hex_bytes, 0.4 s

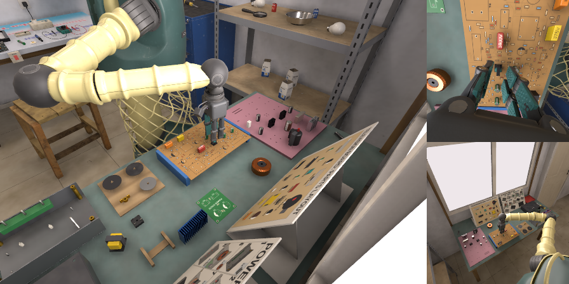R 1 543 644, 0 100 0, -48 0 88, 28. Base. Camera 629, 0 68 74, 100 0 0

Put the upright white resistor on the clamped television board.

57388E7BD7FD80D73EBF3800800800
